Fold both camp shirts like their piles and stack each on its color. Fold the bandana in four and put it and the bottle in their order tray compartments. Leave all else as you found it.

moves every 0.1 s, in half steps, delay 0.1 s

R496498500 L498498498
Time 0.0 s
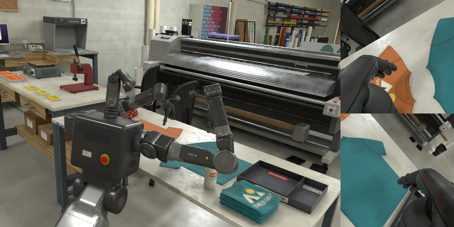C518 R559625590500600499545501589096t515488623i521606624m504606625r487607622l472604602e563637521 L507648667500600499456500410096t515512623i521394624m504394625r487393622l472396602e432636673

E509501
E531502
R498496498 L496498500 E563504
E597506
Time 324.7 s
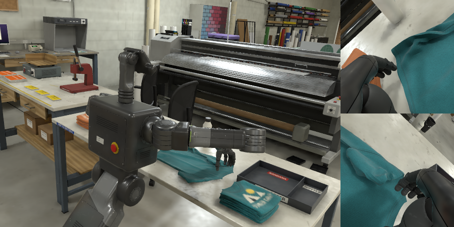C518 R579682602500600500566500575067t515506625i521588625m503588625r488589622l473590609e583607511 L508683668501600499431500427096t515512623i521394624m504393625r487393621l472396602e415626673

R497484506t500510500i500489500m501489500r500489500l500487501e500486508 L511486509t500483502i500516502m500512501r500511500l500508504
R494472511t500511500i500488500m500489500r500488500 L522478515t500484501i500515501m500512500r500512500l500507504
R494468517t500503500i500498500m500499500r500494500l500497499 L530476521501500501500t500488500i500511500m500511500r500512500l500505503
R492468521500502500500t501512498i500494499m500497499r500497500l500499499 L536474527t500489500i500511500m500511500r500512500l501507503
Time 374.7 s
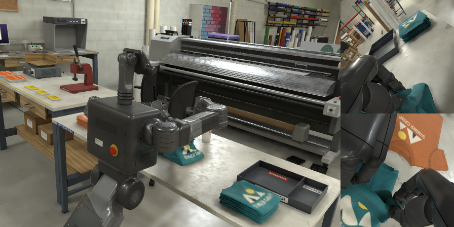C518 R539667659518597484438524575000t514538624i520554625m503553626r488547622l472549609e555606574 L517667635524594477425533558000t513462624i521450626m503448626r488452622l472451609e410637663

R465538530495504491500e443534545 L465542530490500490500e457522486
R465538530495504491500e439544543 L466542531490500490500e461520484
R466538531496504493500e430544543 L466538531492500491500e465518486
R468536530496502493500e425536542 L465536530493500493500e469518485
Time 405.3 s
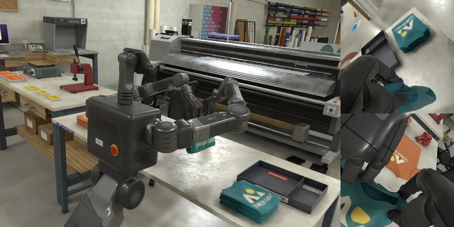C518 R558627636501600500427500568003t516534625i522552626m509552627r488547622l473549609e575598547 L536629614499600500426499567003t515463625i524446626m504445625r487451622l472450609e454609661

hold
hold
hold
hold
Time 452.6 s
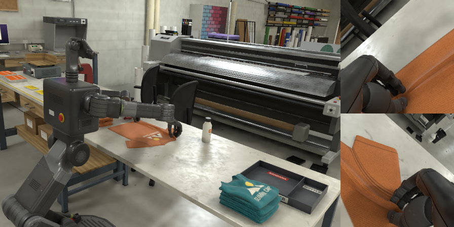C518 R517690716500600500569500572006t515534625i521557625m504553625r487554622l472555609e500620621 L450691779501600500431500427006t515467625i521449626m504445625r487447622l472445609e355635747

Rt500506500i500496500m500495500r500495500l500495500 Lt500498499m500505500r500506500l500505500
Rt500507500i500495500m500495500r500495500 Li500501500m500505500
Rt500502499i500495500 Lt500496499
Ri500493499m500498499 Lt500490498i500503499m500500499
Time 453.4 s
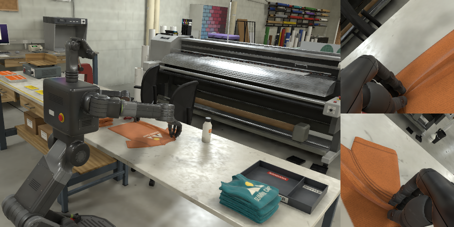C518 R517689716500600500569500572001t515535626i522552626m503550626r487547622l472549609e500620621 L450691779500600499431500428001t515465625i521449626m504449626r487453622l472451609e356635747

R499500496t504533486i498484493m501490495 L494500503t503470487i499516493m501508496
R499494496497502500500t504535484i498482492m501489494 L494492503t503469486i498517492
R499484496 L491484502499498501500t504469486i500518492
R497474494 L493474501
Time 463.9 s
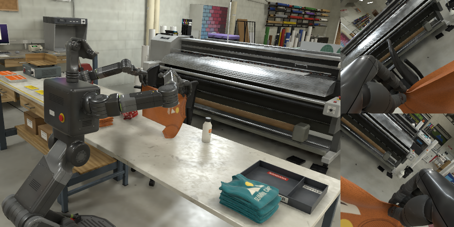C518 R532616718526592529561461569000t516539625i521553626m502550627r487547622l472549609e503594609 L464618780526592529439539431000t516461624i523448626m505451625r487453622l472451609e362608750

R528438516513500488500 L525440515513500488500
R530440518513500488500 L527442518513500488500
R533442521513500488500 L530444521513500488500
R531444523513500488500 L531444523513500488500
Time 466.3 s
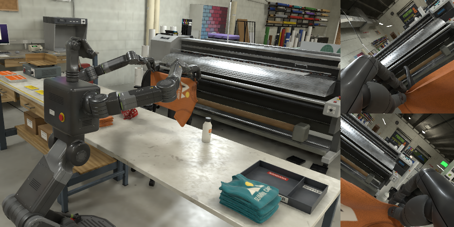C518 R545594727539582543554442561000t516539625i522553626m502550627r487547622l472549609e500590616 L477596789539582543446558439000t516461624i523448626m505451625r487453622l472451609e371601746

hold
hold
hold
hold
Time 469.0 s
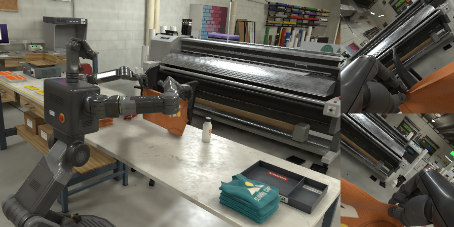C518 R532626714532588536559452565000t516539625i522553626m502550627r487547622l472549609e505603601 L463628775532588535442547434000t516461624i523448626m505451625r487453622l472451609e357617751

R469538469496500504500 L469540469496500504500
R468538470494500503500 L468540470496500504500
R466540469494500503500 L468538470
R468542467496500504500 L468538470497500503500
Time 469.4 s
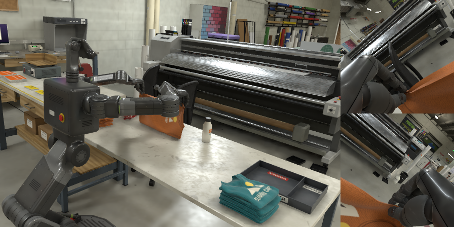C518 R526634708530590533560456567000t516539625i522553626m502550627r487547622l472549609e505604596 L457636769530590533441544432000t516461624i523448626m505451625r487453622l472451609e352621751

R469540469 L466536469497502503500
R469540469497500503500 L466538469496500504500
R469538469497500503500 L466538469
R469538469496498504500 L469540466497500503500
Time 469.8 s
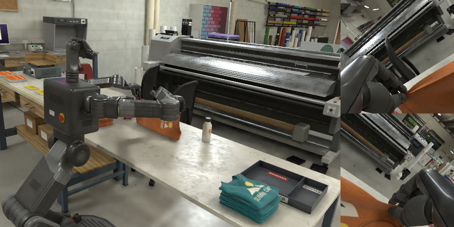C518 R520643702528591531560458568000t516539625i522553626m502550627r487547622l472549609e505608591 L451643763529591531441542431000t516461624i523448626m505451625r487453622l472451609e347625751

R472538466496500504500 L469540466497500503500e480512499
R471538465 L471540465496500504500
R469536466497500503500 L470538467
R468536467 L469540466497500503500
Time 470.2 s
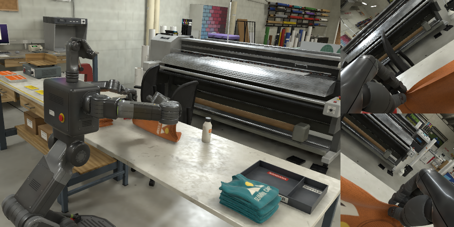C518 R515650695527592529561460569000t516539625i522553626m502550627r487547622l472549609e504611587 L446651757527592529440540431000t516461624i523448626m505451625r487453622l472451609e343627751

R468534467497500503500e497508479 L468540464
R468536467e495508480 L468538464499500501500
R469536469e497510481 L468536464499500501500
R468540467e495514480 L469538466
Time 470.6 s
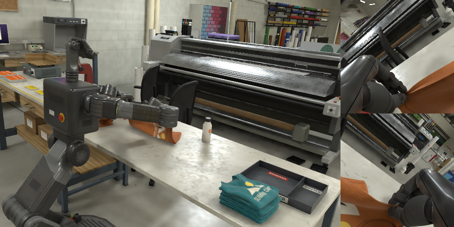C518 R509657689526592528562462569000t516539625i522553626m502550627r487547622l472549609e504613582 L440659750526592528440539430000t516461624i523448626m505451625r487453622l472451609e339631750

R466542466499500501500 L469540466
R466538466499500501500 L469534469499500501500
R466540466 L468538467
R468538467 L468536467
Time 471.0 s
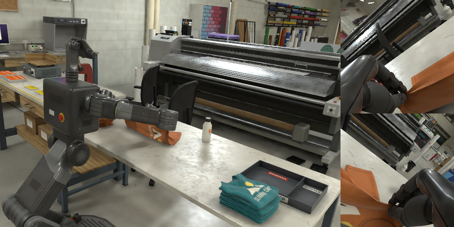C518 R503666683525593528562463569000t516539625i522553626m502550627r487547622l472549609e503616579 L434667744525593527439537430000t516461624i523448626m505451625r487453622l472451609e336635748

R470538467 L468538467
R471538465 L466538466
R468540464 L468540464501500499500
R469542466501500499500 L468540464e483522491
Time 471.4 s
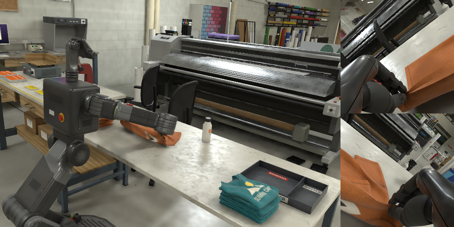C518 R498673676525593528562463569000t516539625i522553626m502550627r487547622l472549609e501620575 L429674737526593527439538430000t516461624i523448626m505451625r487453622l472451609e332640746

R469544469 L469542466501500499500e485522489
R472542472504500496500 L473542470503500497500e485524489
R473538476506500495500 L476542473506500495500
R480534481506500495500 L481536479506502495500
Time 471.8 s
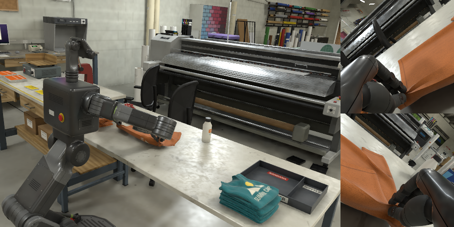C518 R492682671527591530561460568000t516539625i522553626m502550627r487547622l472549609e500625572 L424683731528591529440540431000t516461624i523448626m505451625r487453622l472451609e329645744

R488522487504500496500 L487524485504502496500
R493512493 L493512493503500497500
hold
R500500500
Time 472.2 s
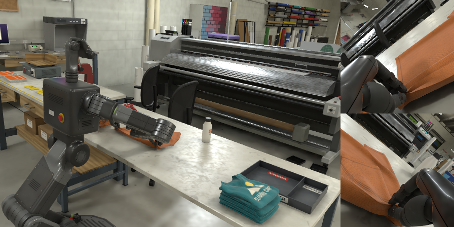C518 R491685669529590532560457567000t516539625i522553626m502550627r487547622l472549609e499627572 L422686729530590532441543432000t516461624i523448626m505451625r487453622l472451609e328648742

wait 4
R501500501 L503500503
hold
hold
R499498501
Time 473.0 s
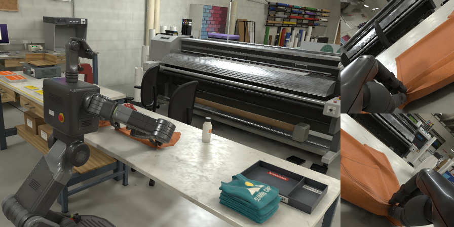C518 R491685669529590532560457567000t516539625i522553626m502550627r487547622l472549609e499627572 L422686730530590532441543432000t516461624i523448626m505451625r487453622l472451609e328648742

hold
hold
R497498497e501494501 L496498498
R495498494 L494498497
R491498487501500499500 L490500492
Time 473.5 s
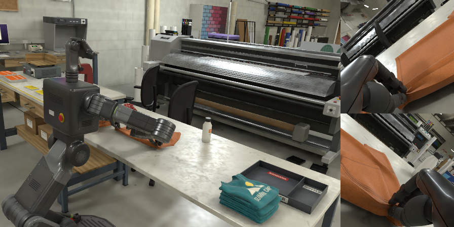C518 R491685669529590532560457567000t516539625i522553626m502550627r487547622l472549609e499626572 L422686729530590532441543432000t516461624i523448626m505451625r487453622l472451609e328647742

R487500482 L488502489
R485500481 L485502487
R485502481499498499500 L484502485
R487504482 L484504485
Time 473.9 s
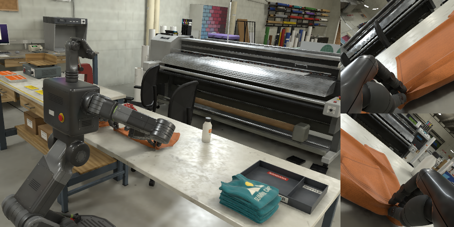C518 R488685665529590532560456567000t516539625i522553626m502550627r487547622l472549609e498626569 L420686727530590532441543432000t516461624i523448626m505451625r487453622l472451609e327648742

R487506482 L485506484
R491504487 L489504488
R493504490 L492504491
hold
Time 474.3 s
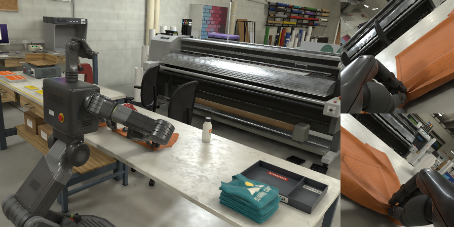C518 R487686663529590532559456568000t516539625i522553626m502550627r487547622l472549609e498627568 L417687724530590532441543432000t516461624i523448626m505451625r487453622l472451609e326650741

hold
L500500500
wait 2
Rt502528487i498484493m502491495r500502500l500501500 Lt502474489i497516493m499506497r500498500l500498501
Rt501512494i499498498m501502497r500508500l499509501 Lt501490495i498503498m499496499r499490501l498492501
Rt500493499i500510499m501511499r499518500l499515501 Lt500507500i499489500m499484501r499485500l499483501
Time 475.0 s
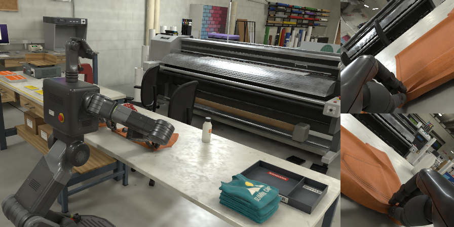C518 R486686662529590532559457568000t516539625i521554627m503551627r487548622l472550609e498627567 L417688724530590532441543432000t515461624i522448626m504451625r487452622l472449610e326650740

Rt499486500i500514500m501515499r500521501l500516500 Lt500514500i500484499m500486500r500484500l500484500
Rt499483501i500514499m501516500r501513500 Lt500517501i500484499m500486500r501491499
Rt499490500i500507499m501509499l501507499 Lt500510501i500491500m500493500r501492500l501493499
Rt500497500m500503500 Lt500503500i500498500
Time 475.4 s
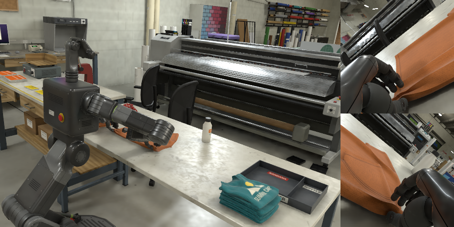C518 R486686662529590532559457568027t515526625i521569625m504568625r487568622l472567610e498627567 L417688724530590532441543432027t515474624i521431625m504433625r487435622l472432610e326650740

Ri500499500l501503500
Lt500499500
Rm500499500 Li500501500
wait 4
R496490496501502501500 L492490497
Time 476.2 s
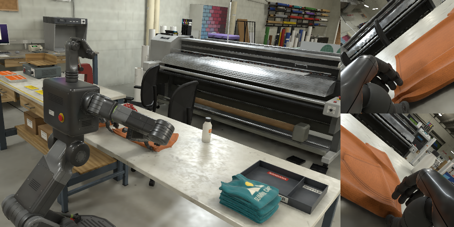C518 R486686662529590532559457568028t515525625i521568625m504568625r488568622l473571609e498627567 L417688724530590532441543432028t515475625i521432625m504431625r488431622l472429609e326650740

R493480493 L487480495499500501500e498488507
R496458493498502504500 L487460498497500503500e499478514
R503444500496500504500 L494446505496500504500e505470517
R511442509494500505500 L501442513494500505500
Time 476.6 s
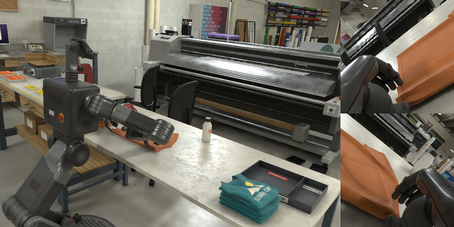C518 R486682661528591532561458567028t515525625i521568625m504568625r488568622l473571609e497624565 L415683723529591531440542432028t515475625i521432625m504431625r488431622l472429609e326647742

R515452519491500505500 L506452519494500505500
R520458531493500507500 L514462528493500507500
R526464544493500507500 L522470534493500507500
R533468557493500507500e519480545 L532472541491500508500
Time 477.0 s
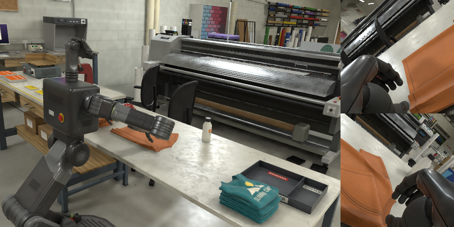C518 R489673665524593527562463569028t515525625i521568625m504568625r488568622l473571609e499620567 L417674727525593527439536430028t515475625i521432625m504431625r488431622l472429609e327641745

R539472567493500507500e523480558 L536476546491500508500
R540474574493500507500 L539478549493500507500
R542480576491500508500 L537484547493500507500e519476512
R540480574493500507500 L539484546493500507500
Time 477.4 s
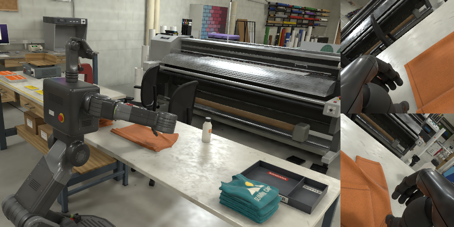C518 R496668678520596522564470571028t515525625i521568625m504568625r488568622l473571609e503616579 L424671736520596521437529428028t515475625i521432625m504431625r488431622l472429609e330636748

R540486571493500507500 L537490544493500507500
R536494567493500507500 L538496542493500507500
R535494565494500505500 L538496542493500507500
R531498564494500505500 L536498540491500508500
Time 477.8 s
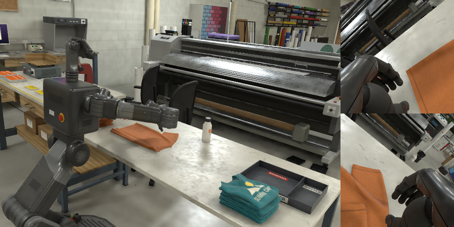C518 R504666691515597517565478573028t515525625i521568625m504568625r488568622l473571609e505615591 L431669744515597516436522427028t515475625i521432625m504431625r488431622l472429609e335634749

R529502562494500505500 L533500540490500507500
R528504564494500505500e500494565 L532500538491500505500
R528504564494500505500e497492565 L532500538493500507500e530488503
R529504562494500505500 L535502539493500507500e535486503
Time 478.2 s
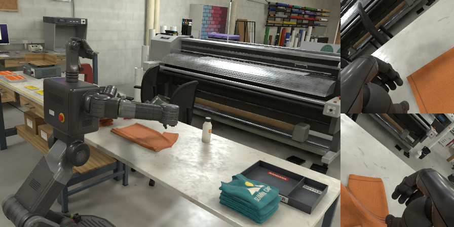C518 R509668704511599512566484573028t515525625i521568625m504568625r488568622l473571609e504614604 L438670752510599510435514426028t515475625i521432625m504431625r488431622l472429609e341632750

R529506562494500505500 L536502540493500507500
R528508564494500505500 L536510540491500508500
R526510565494500505500 L536510540493500507500
R524514562494500505500 L535512539493500507500
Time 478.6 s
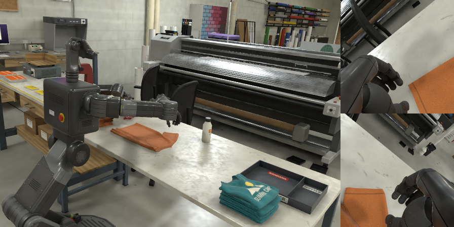C518 R515669716507599508566490574028t515525625i521568625m504568625r488568622l473571609e502614617 L445671759505600504434506425028t515475625i521432625m504431625r488431622l472429609e348631750

R523516558496500504500 L534512537493500507500
R518514546496500504500 L527510532494500505500
R511508533 L519508524497500503500
R505502517 L509504510
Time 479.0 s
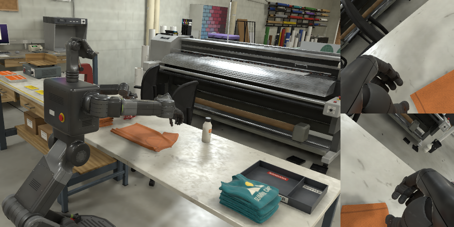C518 R519673727503600503566496575028t515525625i521568625m504568625r488568622l473571609e499616628 L451674766500600499434500425028t515475625i521432625m504431625r488431622l472429609e355630749

hold
hold
L499498499500500500500
hold
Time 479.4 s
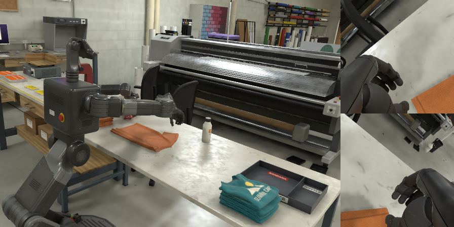C518 R519673728503600504566495575028t515525625i521568625m504568625r488568622l473571609e498616628 L451675767500600499434500425028t515475625i521432625m504431625r488431622l472429609e355631749

hold
hold
L497496497
L499496496
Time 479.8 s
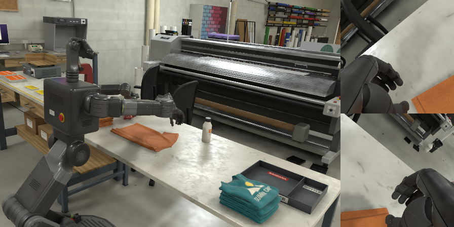C518 R519673728503600504566495575028t515525625i521568625m504568625r488568622l473571609e498616628 L451675767500600499434499425028t515475625i521432625m504431625r488431622l472429609e355631749

hold
R497498497
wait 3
R500502497497500500500t500497500i500504500m500504500r500504500l500503500e498494507 L496502496t500503500i500497500m500497500r500497500l500497500
R500510497 L496508493
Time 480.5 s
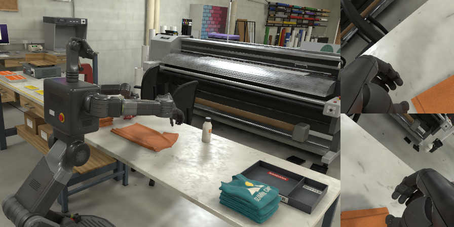C518 R519673728503600503567496575030t515524625i521569625m504569625r488569622l473572610e498616628 L451675767500600499434499425030t515476625i521431625m504431625r488430622l472428609e355631749

R503518497497500503500 L496516493
R503526497497500503500 L496522493
R503530497497500503500 L495528491
R502532496497500503500 L496530490e497510497
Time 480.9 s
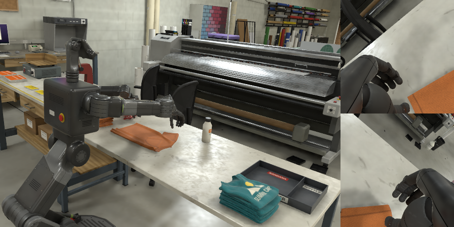C518 R520678728502600501567498575035t515522625i521572625m504572625r488572622l473574609e497618630 L451679765500600499434499425034t515478625i521429625m504428625r488428622l472426609e355633748

R502532496497500503500 L496530493e499508496
R502532496496500501500 L497530494501500499500
R500530497 L499530493
R499530496 L497530494
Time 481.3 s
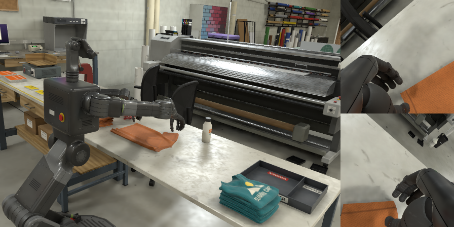C518 R520685727500600498566501575035t515522625i521572625m504572625r488572622l473574609e496621631 L451685764501600499434500425034t515478625i521429625m504428625r488428622l472426609e354635747

R500522497 L499522496
R500514497 L500514497
R499506499
hold
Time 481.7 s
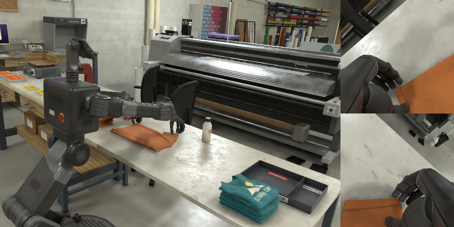C518 R521688727500600498567501575035t515522625i521572625m504572625r488572622l473574609e496623631 L451689764501600499434500425034t515478625i521429625m504428625r488428622l472426609e354637747

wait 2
R499500499 L499500499
R499502499 L499502499
R499504499 L499504499
R499504499 L499506499
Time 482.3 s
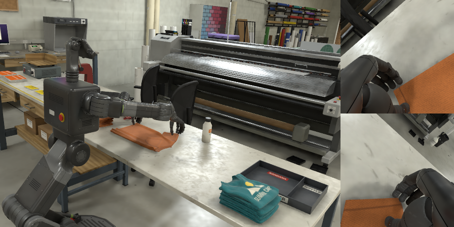C518 R521689727500600498567501575035t515522625i521572625m504572625r488572622l473574609e496623632 L451689764501600499434500425034t515478625i521429625m504428625r488428622l472426609e354637746

R499504499 L499506499
R499504499 L499506499
R499506499 L499504499
L499506499
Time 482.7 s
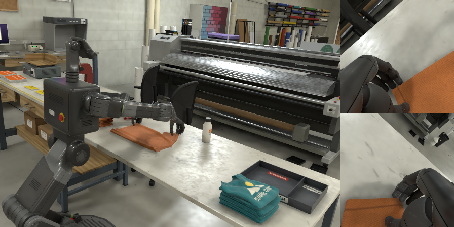C518 R521690727501600499567501575035t515522624i521572625m504572625r488572622l473574609e495623632 L451691764501600499434500425034t515478625i521429625m504428625r488428622l472426609e354638746

hold
hold
R497508497t500506500i500496500m500495500r500495500l500496500 L497506500t500494500i500505500m500505500r500506500l500505500
L496506498
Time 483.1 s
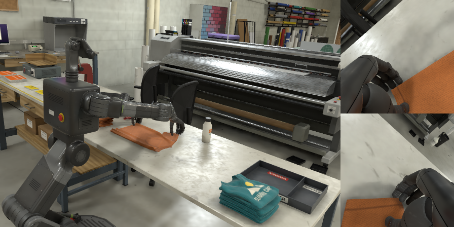C518 R520690727500600499566501575034t514522624i521571625m504571625r488571622l473573610e495624632 L451691764501600499434500425032t514477624i521430626m504430625r488430622l472427609e354638746

R499506496i500496500m500495500r500495500l500496500 L494506497i500506500m500505500r500506500l501505500
Rt501505500i500496500m500495500r500495500l500495500 L493506495t501495500i500506500m500505500r500506500l501505500
R499506496t501505500i500496500m500495500r500495500l500495500 Lt501495500i500506500m500505500r500506500l500505500
R499506496t501505500i500496500m500495500r500495500l500494500 L496506496i500506500m500505500r500506500l500505500
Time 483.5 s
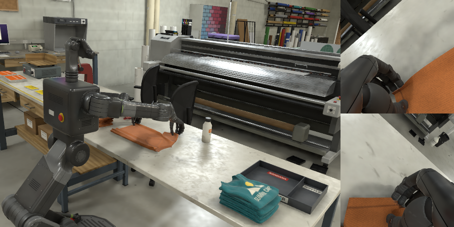C518 R520690727500600499566501575022t514528624i521566625m504564625r488564622l472567610e495624632 L450691763501600499434500425019t515471624i521438626m504437626r488438622l473434609e354638746

Rt501505500i500496500m500495500r500495500l500494500 L495506494t500495500i500506500m500506500r500506500l500505500
R499506496t501505500i500496500m500495500r500495500l500494500 Lt500495500i500506500m500506500r500506500l500505500
Rt500505500i500496500m500495500r500495500l500494500 L494506497t501495500i500506500m500506500r500506499l500505500
Rt500505500i500496500m500495500r500495500l500494500 L496506498t501495500i500507500m500506500r500506499l500505500
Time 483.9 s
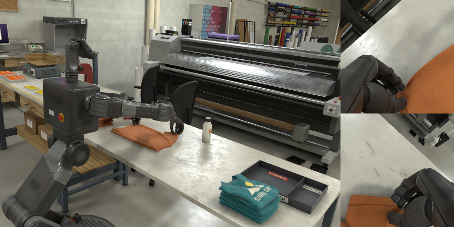C518 R520690726500600499566501575011t515533625i521561625m504558625r488558622l472559610e496624631 L449691763501600499434500425007t514466624i521445626m504444626r488446622l472441609e353638746

Rt500505500i500495500m500495500r500495500l500494500 Lt501495500i500507499m500506500r500506500l500505500
Rt500505500i500495500m500495500r500495500l500494500 Lt500495500i500507498m500506499l500505500
Rt501506500i500495500m500495500r500495500l501494499 Lt500498499m500506499r500504500l500505500
R500506497t501506500i500495500m500495500r500495500 Lt501493498i499506498m500502499l500506500
